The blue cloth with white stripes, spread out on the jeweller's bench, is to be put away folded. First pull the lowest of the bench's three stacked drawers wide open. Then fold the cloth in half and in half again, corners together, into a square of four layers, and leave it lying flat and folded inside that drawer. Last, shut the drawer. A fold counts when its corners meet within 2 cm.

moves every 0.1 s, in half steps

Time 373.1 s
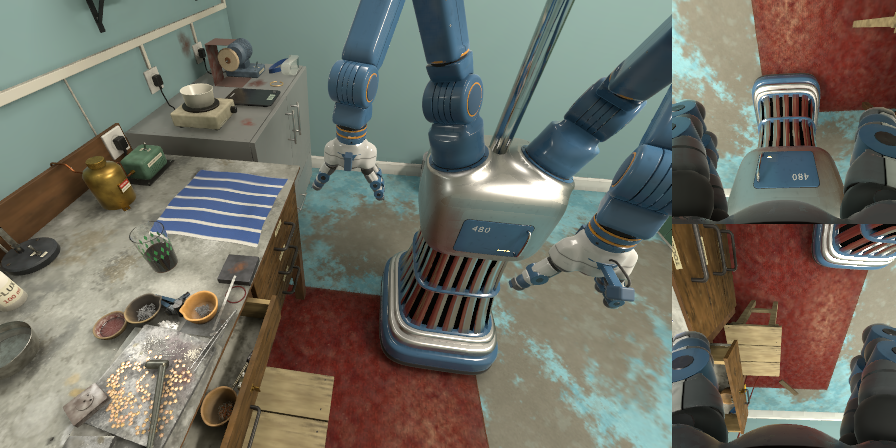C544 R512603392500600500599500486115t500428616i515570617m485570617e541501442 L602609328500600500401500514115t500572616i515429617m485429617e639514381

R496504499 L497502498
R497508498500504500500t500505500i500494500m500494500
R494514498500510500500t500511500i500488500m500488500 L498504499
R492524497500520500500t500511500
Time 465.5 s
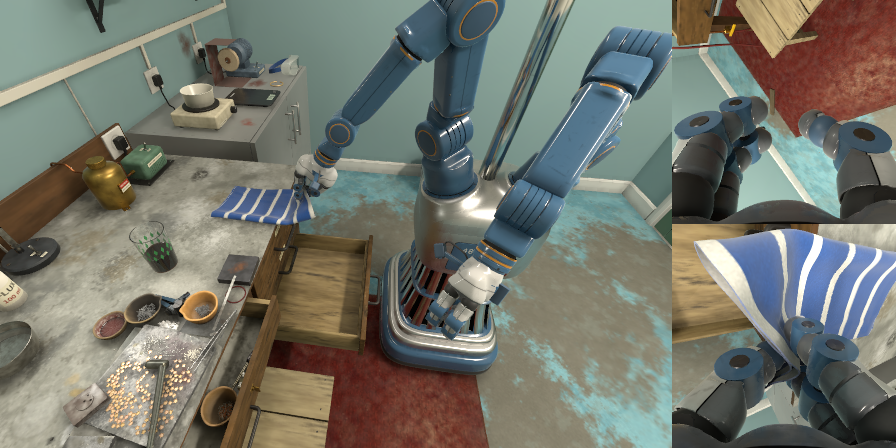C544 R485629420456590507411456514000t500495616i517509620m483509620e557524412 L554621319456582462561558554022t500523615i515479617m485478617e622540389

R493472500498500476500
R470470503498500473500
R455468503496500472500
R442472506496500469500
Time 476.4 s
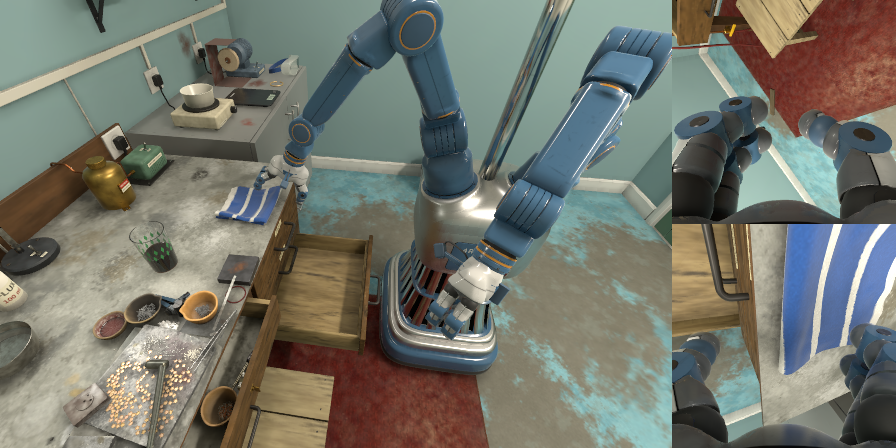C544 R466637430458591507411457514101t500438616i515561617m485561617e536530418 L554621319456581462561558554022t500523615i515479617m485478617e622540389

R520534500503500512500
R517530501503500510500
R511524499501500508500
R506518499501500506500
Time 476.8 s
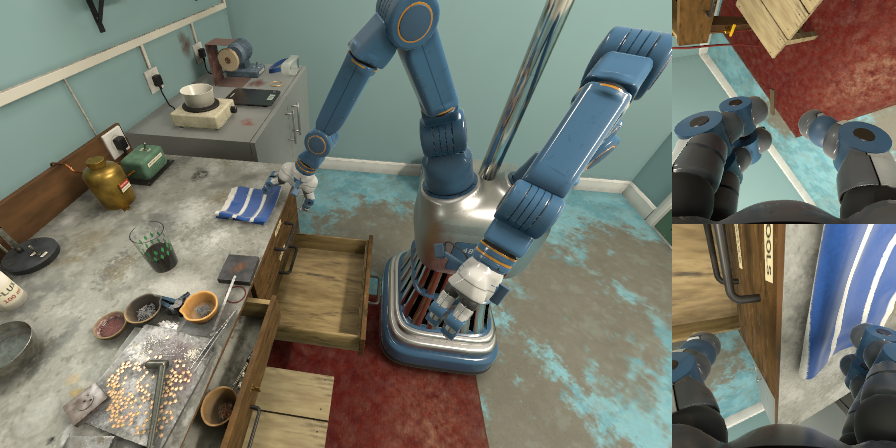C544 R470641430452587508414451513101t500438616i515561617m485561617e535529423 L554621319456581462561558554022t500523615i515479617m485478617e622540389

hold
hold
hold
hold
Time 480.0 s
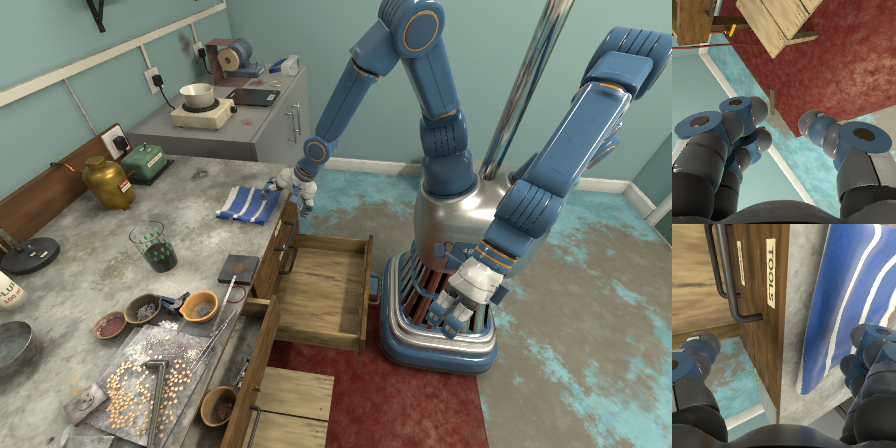C544 R470642424451587508414450513101t500438616i515561617m485561617e536531417 L554621319456581462561558554022t500523615i515479617m485478617e622540389

R496506499
hold
R497508500
R500512507
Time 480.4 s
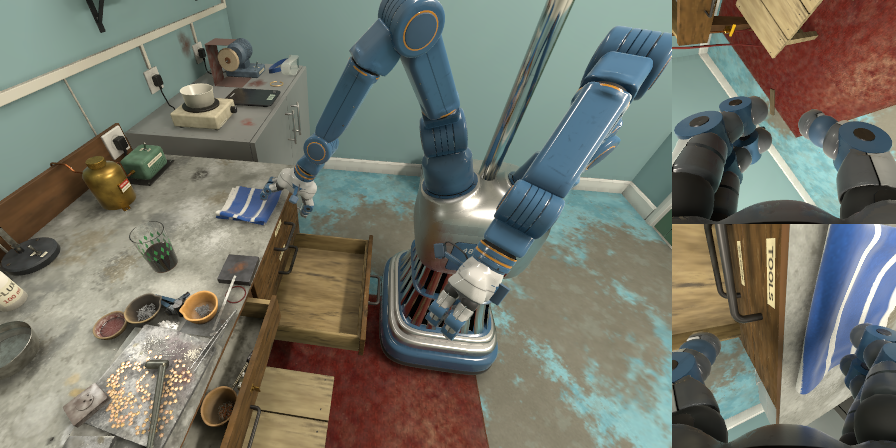C544 R470642424451587508414450513101t500438616i515561617m485561617e536531417 L554621319456581462561558554022t500523615i515479617m485478617e622540389

R501514516
R505518524
R506520525
R506520525
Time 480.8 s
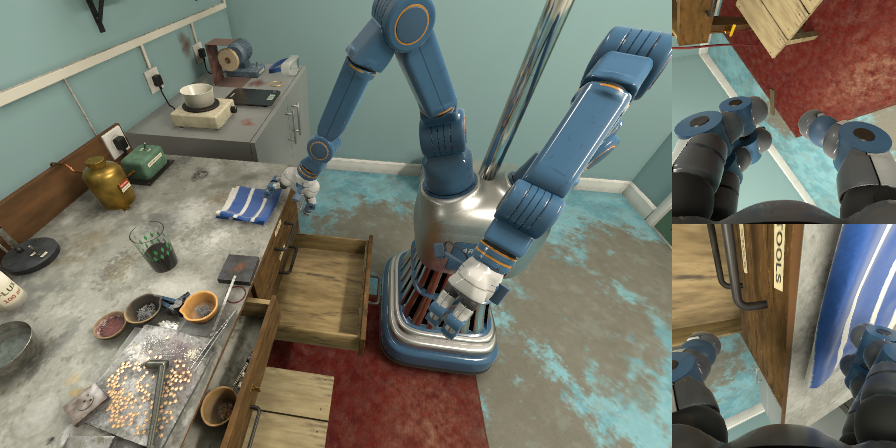C544 R472644429451587508414450513101t500438616i515561617m485561617e533530423 L554621319456581462561558554022t500523615i515479617m485478617e622540389

R507520520
R507518510
R508518503
R509514502
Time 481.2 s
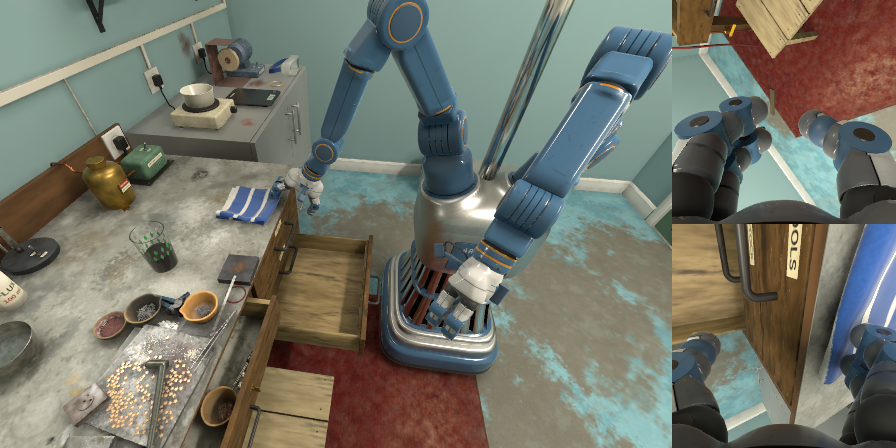C544 R474647431451587508414450513101t500438616i515561617m485561617e531531426 L554621319456581462561558554022t500523615i515479617m485478617e622540389

R509512502e508492516
R508510499
R508508499
R510506497
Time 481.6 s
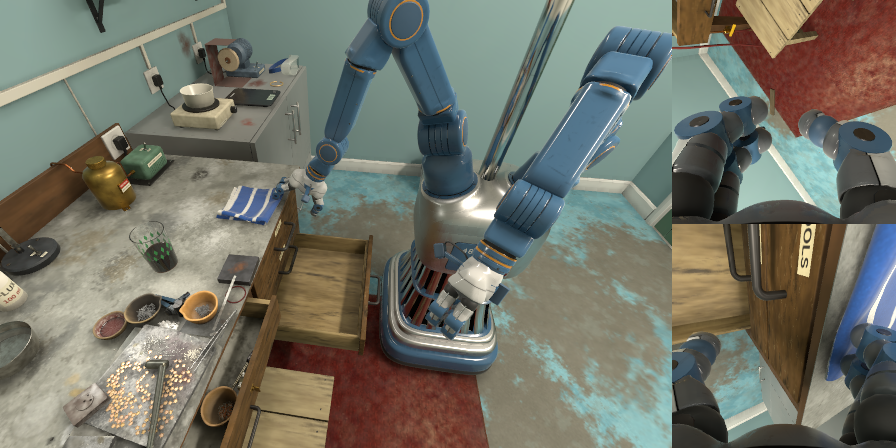C544 R477647431451587508414450513101t500438616i515561617m485561617e531530428 L554621319456581462561558554022t500523615i515479617m485478617e622540389

R508508499
R508508499
R507508498
R503508500
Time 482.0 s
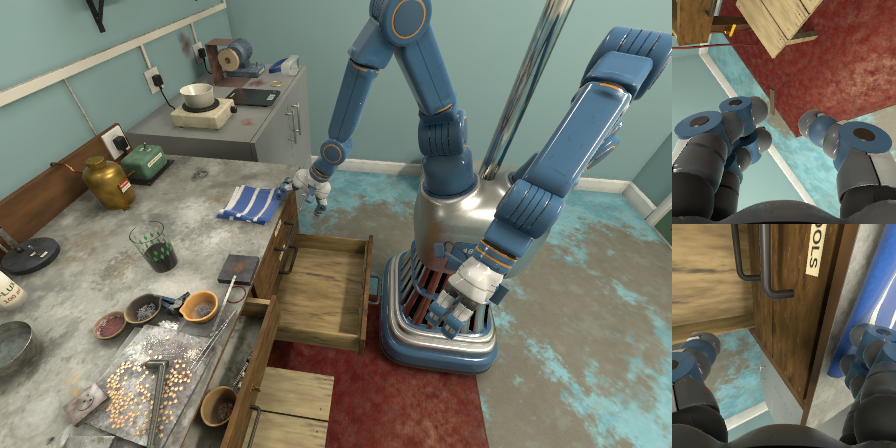C544 R479647431451587508414450513101t500438616i515561617m485561617e532530428 L554621319456581462561558554022t500523615i515479617m485478617e622540389

R500506500
R497500498
R494494495
R490492493
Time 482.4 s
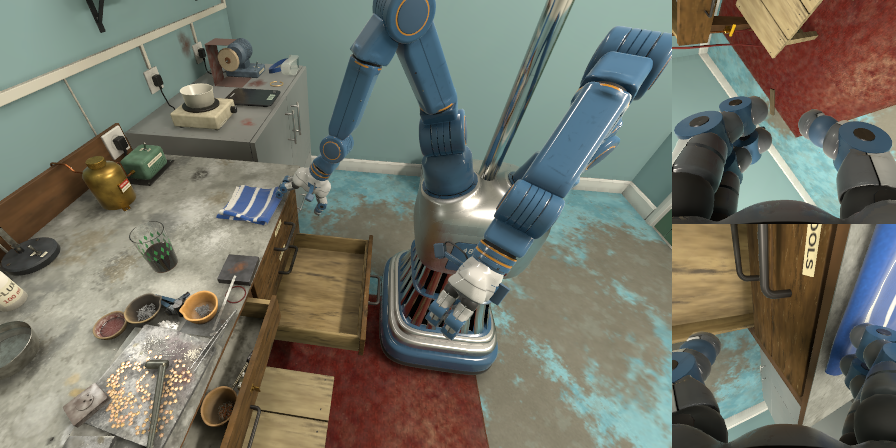C544 R479645430451587508414450513101t500438616i515561617m485561617e534528429 L554621319456581462561558554022t500523615i515479617m485478617e622540389

R486492489
R479496484
R473500479
R470502477
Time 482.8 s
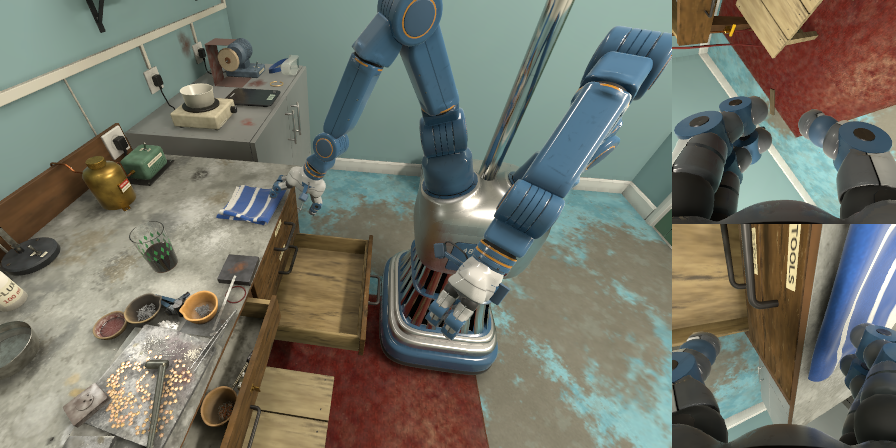C544 R475642426451587508414450513101t500438616i515561617m485561617e536528425 L554621319456581462561558554022t500523615i515479617m485478617e622540389

R471504478
R476504482
R480504487
R488504493
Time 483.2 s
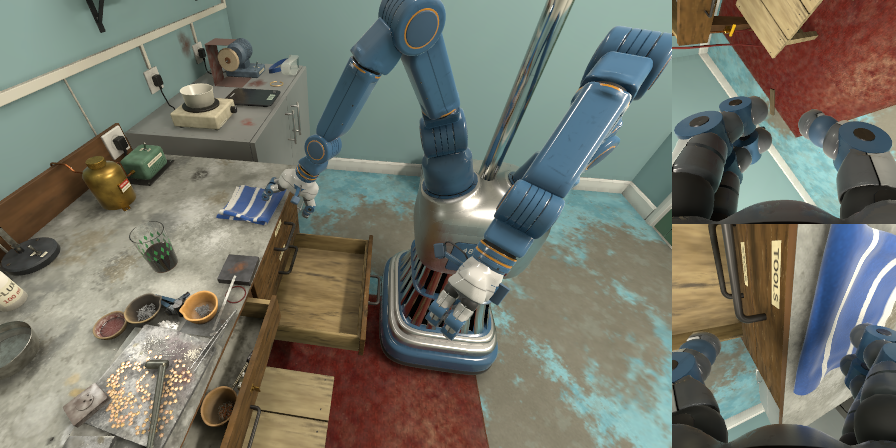C544 R471642423451587508414450513101t500438616i515561617m485561617e536530418 L554621319456581462561558554022t500523615i515479617m485478617e622540389

hold
hold
R496508499
hold
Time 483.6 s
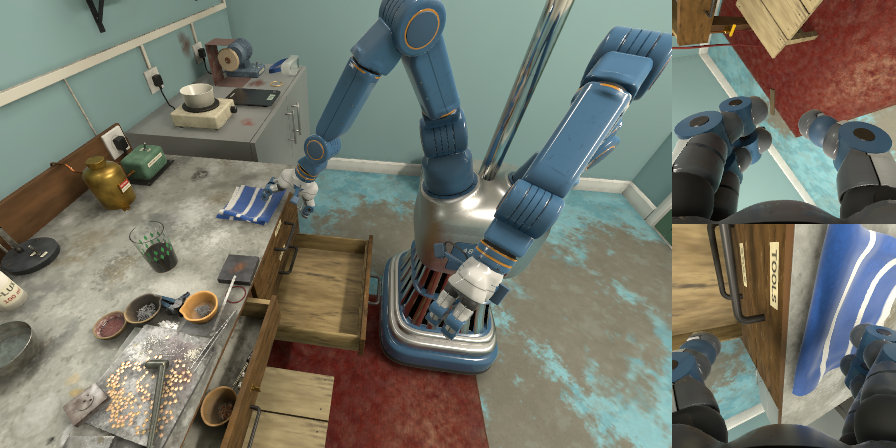C544 R471642423451587508414450513101t500438616i515561617m485561617e536531418 L554621319456581462561558554022t500523615i515479617m485478617e622540389

R498508499
R505508504
R510510507
R517514511
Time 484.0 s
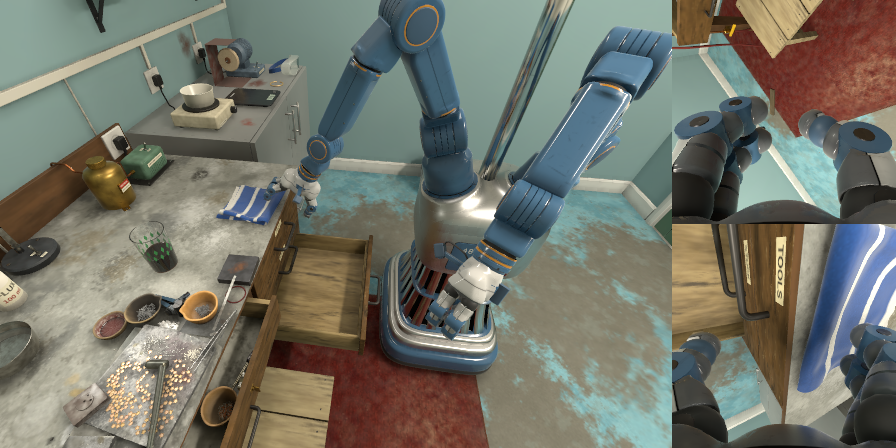C544 R473642424451587508414450513101t500438616i515561617m485561617e536530420 L554621319456581462561558554022t500523615i515479617m485478617e622540389

R522516514
R520518513
R514520511
R506520505
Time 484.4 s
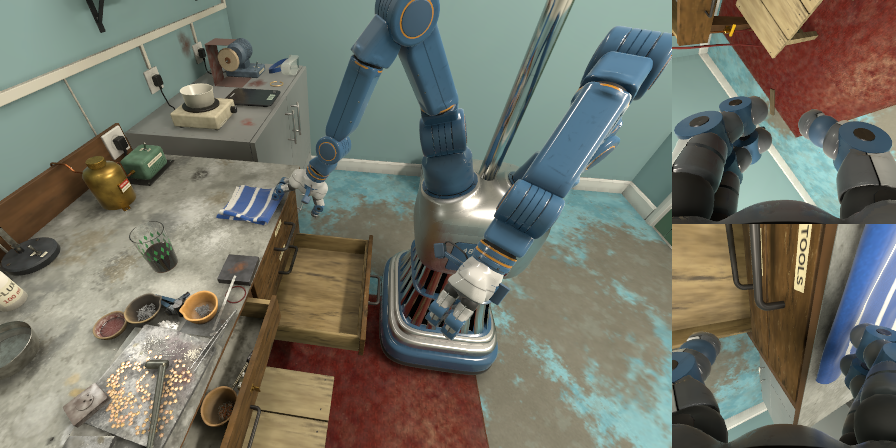C544 R477644427451587508414450513101t500438616i515561617m485561617e535529425 L554621319456581462561558554022t500523615i515479617m485478617e622540389

R500520500
R491516498
R486512499
R482510497
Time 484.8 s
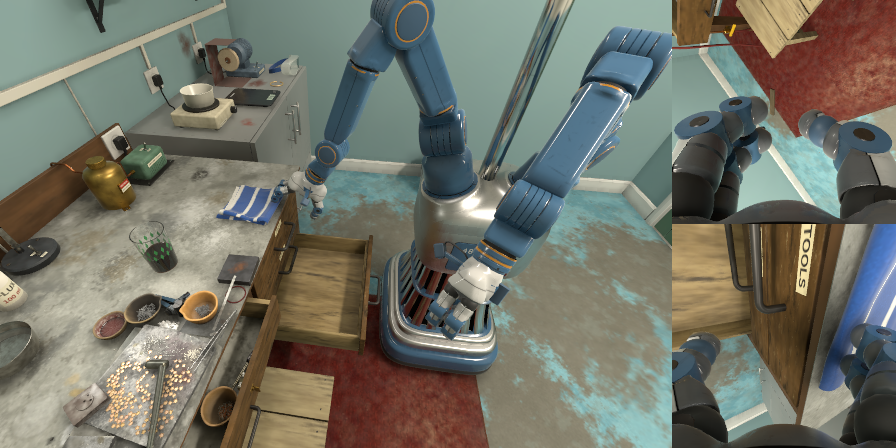C544 R476646427451587508414450513101t500438616i515561617m485561617e533530425 L554621319456581462561558554022t500523615i515479617m485478617e622540389

R484508495
R485506493
R483506492
R480508493
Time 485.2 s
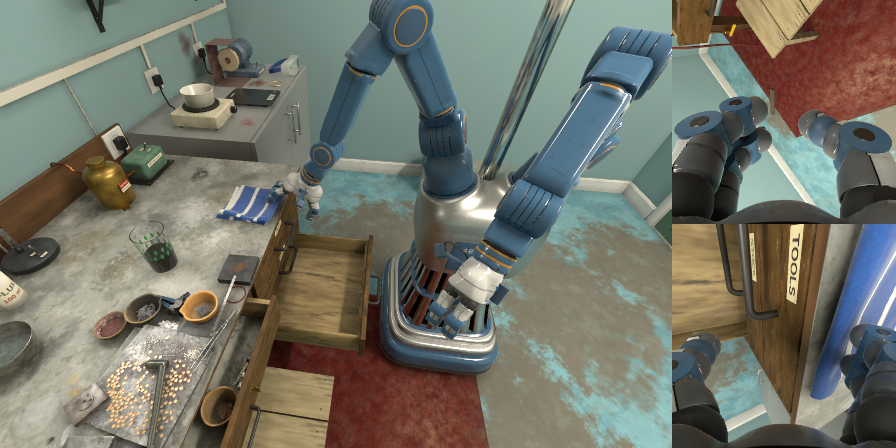C544 R473646425451587508414450513101t500438616i515561617m485561617e532531423 L554621319456581462561558554022t500523615i515479617m485478617e622540389

R482508494
R485508493
R489508494
R492506497
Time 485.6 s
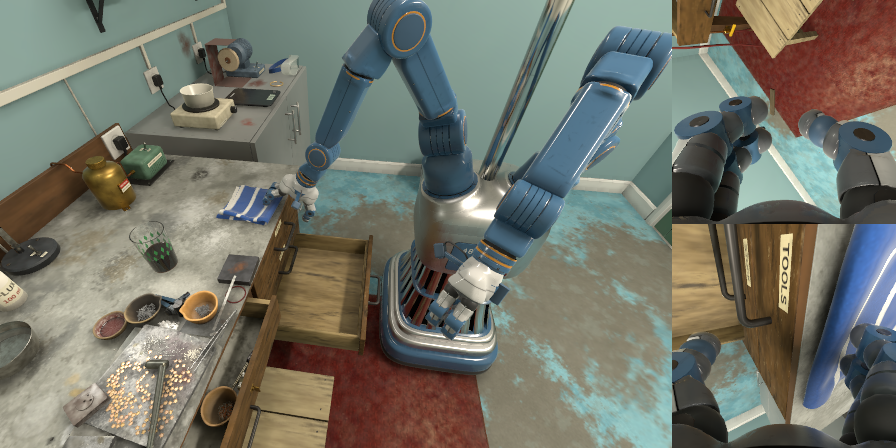C544 R471647424451587508414450513101t500438616i515561617m485561617e531533420 L554621319456581462561558554022t500523615i515479617m485478617e622540389

hold
hold
hold
R494508498
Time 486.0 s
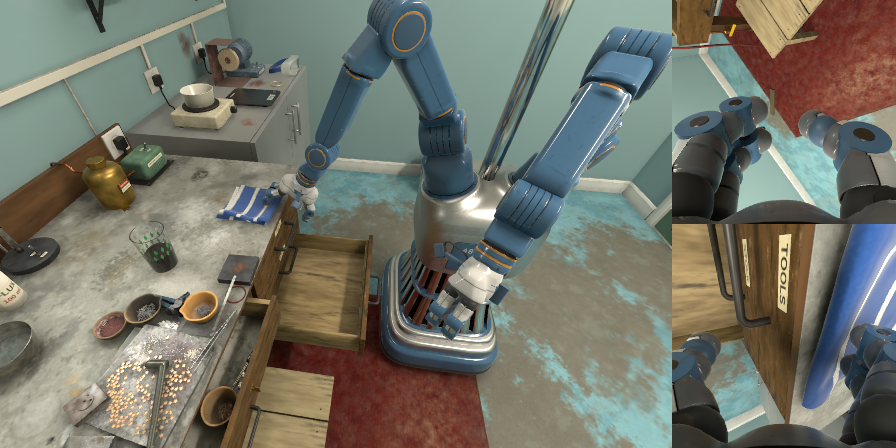C544 R471646424451587508414450513101t500438616i515561617m485561617e531533420 L554621319456581462561558554022t500523615i515479617m485478617e622540389

R491510496
R489514494
R491516496
R494514498
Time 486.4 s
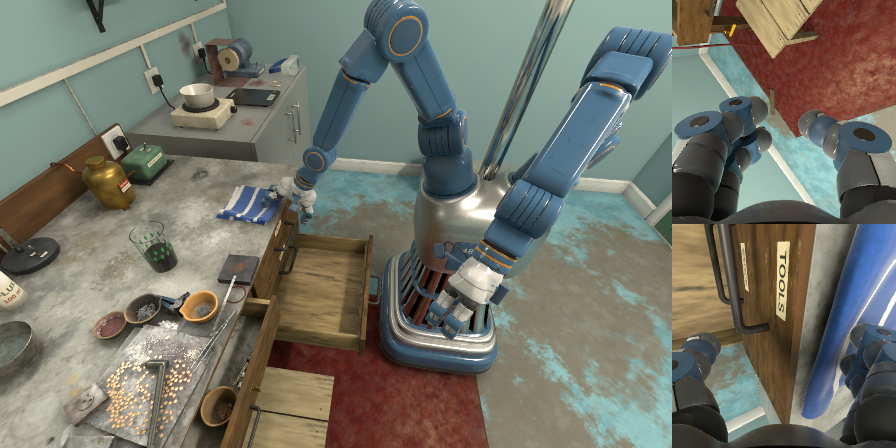C544 R469648423451587508414450513101t500438616i515561617m485561617e530534419 L554621319456581462561558554022t500523615i515479617m485478617e622540389

R498512499
R505510496
R512508497
R520508497
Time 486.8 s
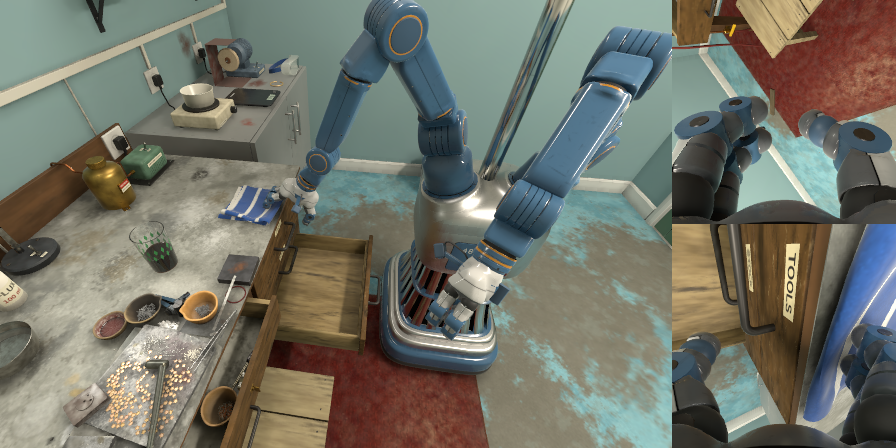C544 R472649423451587508414450513101t500438616i515561617m485561617e530534419 L554621319456581462561558554022t500523615i515479617m485478617e622540389

R524508498
R524506495
R524506495500500500500
R522506494i501498500
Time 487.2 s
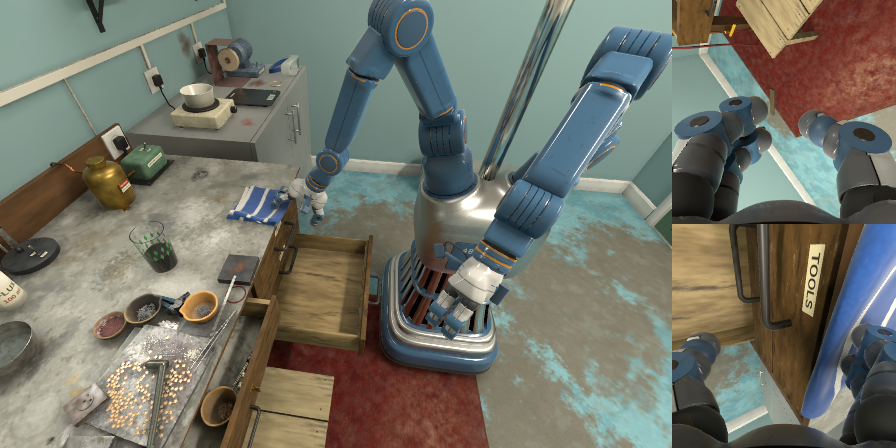C544 R477649422450586508415450513101t500438616i515561617m485561617e532532421 L554621319456581462561558554022t500523615i515479617m485478617e622540389

R518502496
R510498497
R501496498i499500500
R498500499i500501500
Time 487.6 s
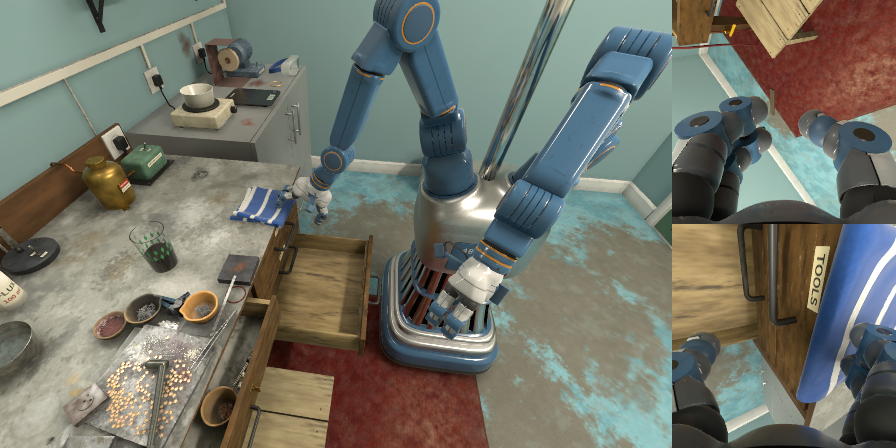C544 R480647421451587508414450513101t500438616i515560617m485561617e534530422 L554621319456581462561558554022t500523615i515479617m485478617e622540389

hold
hold
R486504502502500507500t500503500i500497500m500497500
R478502503503500515500t500505500i500495500m500494500
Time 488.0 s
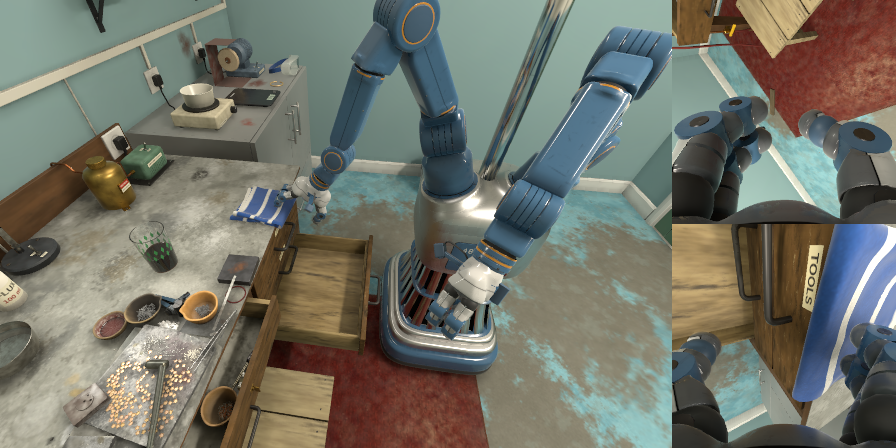C544 R478646422447585509416447513099t500439616i515560617m485560617e534530421 L554621319456581462561558554022t500523615i515479617m485478617e622540389

R476502502504500518500t500505500i500495500
R476500502503500520500t500505500i500495500m500494500
R476500502501500518500t500506500i500495500m500494500
R476502502502498517500t500506500i500495500m500494500
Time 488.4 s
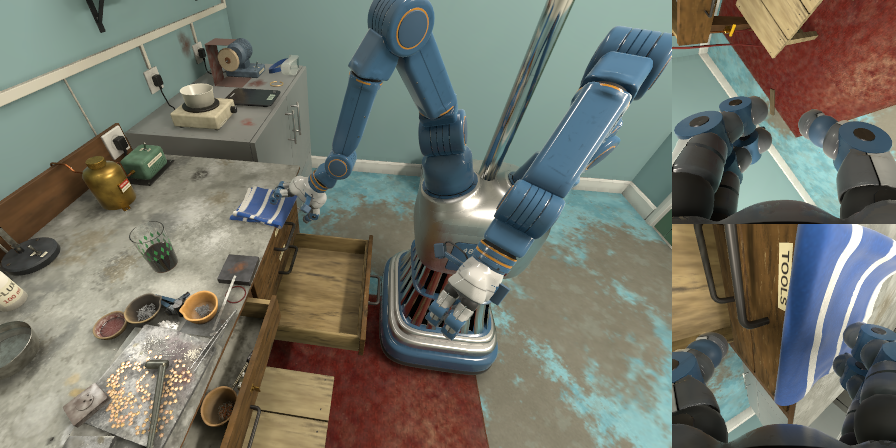C544 R474645422437577510424436512089t500444616i515555617m485554617e532532420 L554621319456581462561558554022t500523615i515479617m485478617e622540389

R477502500504498518500t500505500i500495500m500494500
R477502500502500517500t500505500i500494500m500494500e494506495
R477504500500500510500t500506500i500495500m500494500e495502504
R476504502500500503500i500495500m500494500
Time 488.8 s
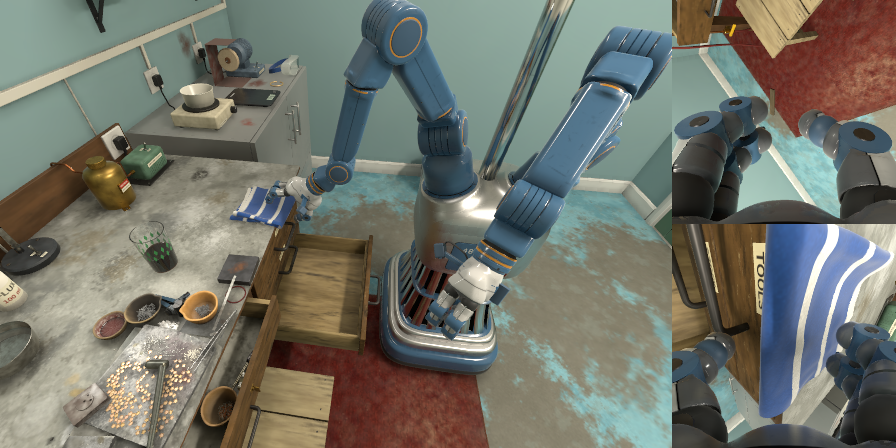C544 R469645423429569511431428510075t500450616i515549617m485547617e529535418 L554621319456581462561558554022t500523615i515479617m485478617e622540389

R475504503t500505500i500495500m500495500
R478506503t500505500i500495500m500495500
R482504501t500505500i500495500m500495500
R487502500t500505500i500495500m500495500
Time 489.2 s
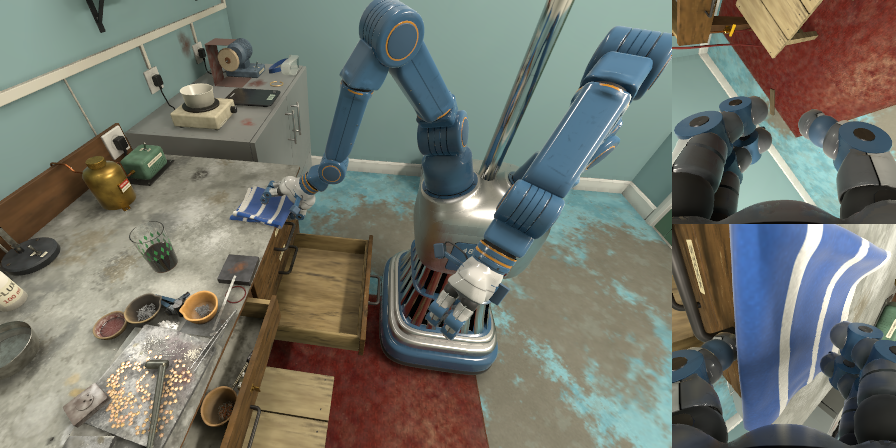C544 R465645423429570511431428510065t500456616i515544617m485542617e528536418 L554621319456581462561558554022t500523615i515479617m485478617e622540389

R493500500t500505500i500495500m500495500
R498498499t500505500i500495500m500495500
R501498498t500505500i500495500m500495500
R503498500t500505500i500495500m500495500
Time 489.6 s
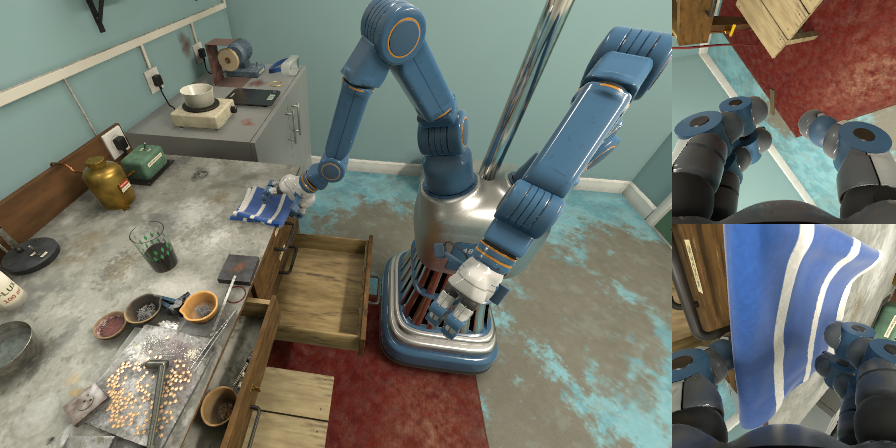C544 R465644423429570511431428510055t500461616i515539617m485537617e528535419 L554621319456581462561558554022t500523615i515479617m485478617e622540389

R501498498t500505500i500495500m500495500
R502498497t500505500i500495500m500495500
R502500497t500505500i500495500m500495500
R501502498t500505500i500495500m500496500
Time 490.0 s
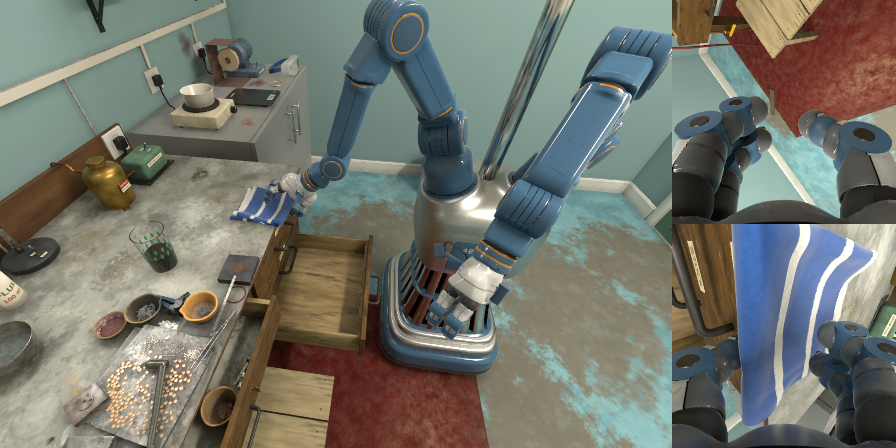C544 R466642423429570511431428510045t500466616i515534617m485532617e530534420 L554621319456581462561558554022t500523615i515479617m485478617e622540389

R501502498t500505500i500495500m500495500
R501502498t500505500i500495500m500496500
R503502500t500505500i500495500m500496500
Rt500505500i500495500m500495500
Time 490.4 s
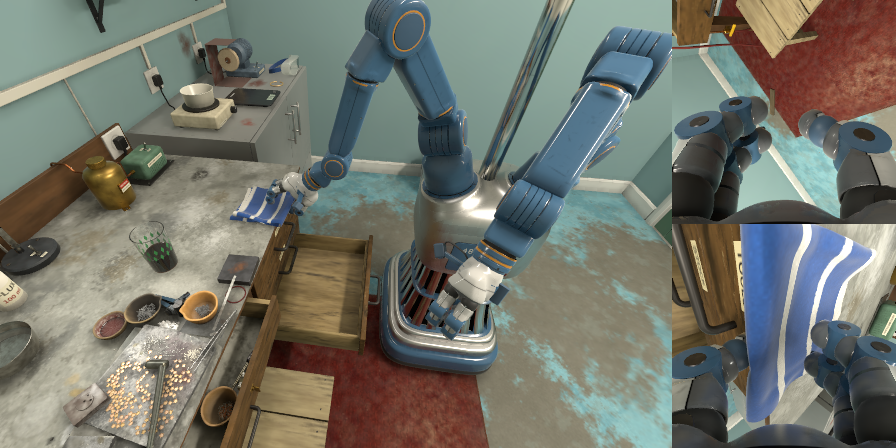C544 R467642423429570511431428510035t500471616i515529617m485528617e530533420 L554621319456581462561558554022t500523615i515479617m485478617e622540389

R501504498t500505500i500495500
R501504498t500505500i500495500m500495500
R501504498t500505500i500495500m500495500
R501504498t500505500i500495500m500495500
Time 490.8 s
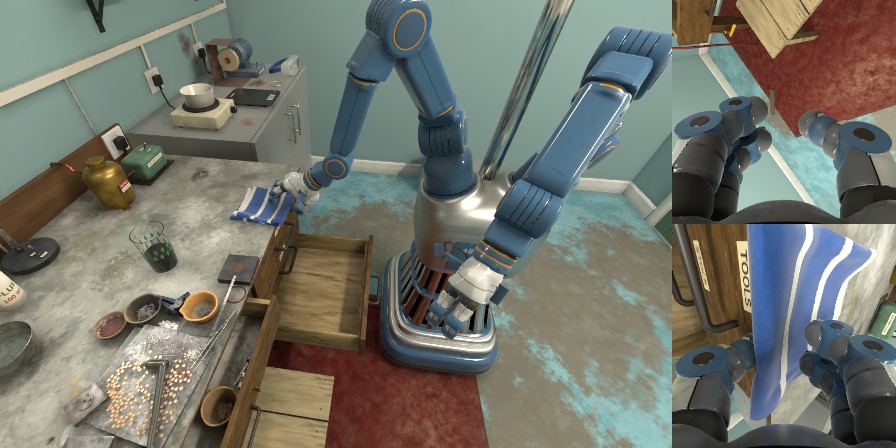C544 R468642423429569511431428510025t500477616i515524617m485523617e531533421 L554621319456581462561558554022t500523615i515479617m485478617e622540389

R501506498t500505500i500495500m500495500
R501506498t500505500i500495500m500495500
R501506498t500505500i500495500m500495500
R501506498t500505500i500495500m500495500
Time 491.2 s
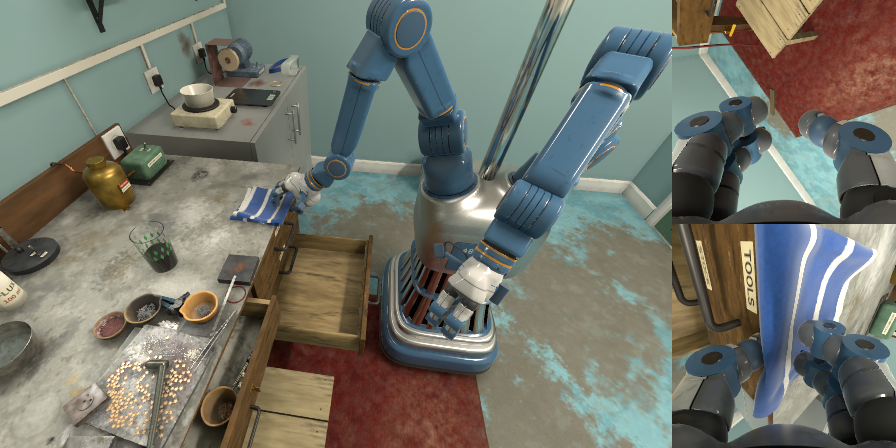C544 R469642423429569511431428510015t500482616i515519618m485518618e531532421 L554621319456581462561558554022t500523615i515479617m485478617e622540389

R501508498t500505500i500494500m500495500
R500508497t500505500i500494500m500494501
Rt500505500i500493502m500493503
R498506499t500506500i500493502m500493502
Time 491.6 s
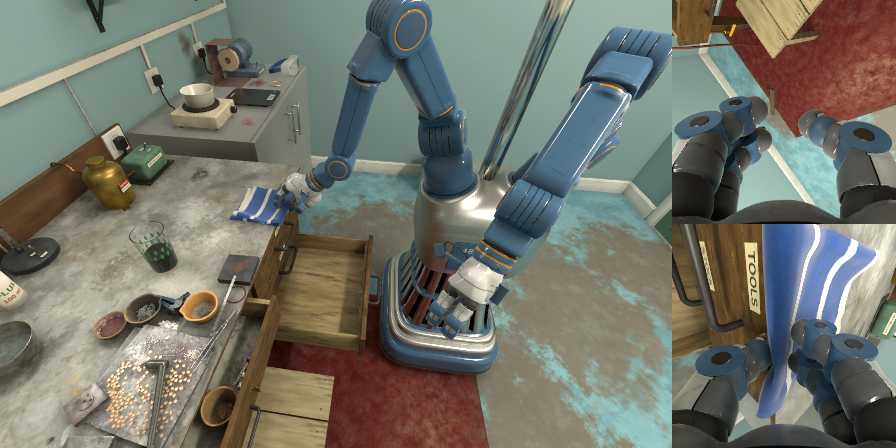C544 R470642423429570511431428510005t500487616i515514619m485514621e531533420 L554621319456581462561558554022t500523615i515479617m485478617e622540389

Rt500506499i500492500m500492499
Rt500506500m500492497
Rt500506500i500494498
Rt500506499
